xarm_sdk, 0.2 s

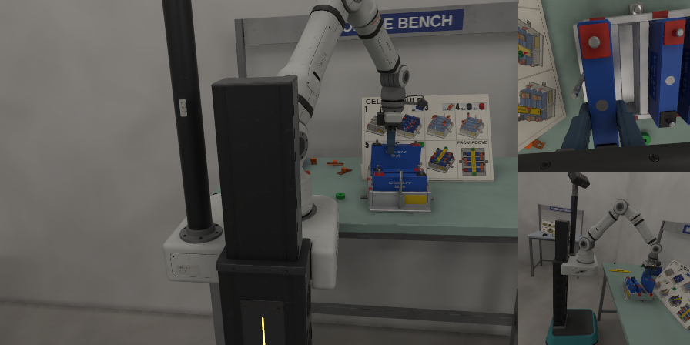R 522 -282 141, 0 2 -100, -100 0 0, 27. Base. Camera -898 -154 532, 93 20 -31, 19 -98 -6
arm.set_servo_cartesian([522.3, -281.5, 141.3, 180.0, 1.2, -90.2])
arm.set_gripper_position(207)
base.move(0.0, 0.0, 0.0)

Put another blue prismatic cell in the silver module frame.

arm.set_servo_cartesian([522.5, -281.7, 139.0, 180.0, 1.6, -90.0])
arm.set_gripper_position(0)
base.move(0.1, 0.0, 0.0)
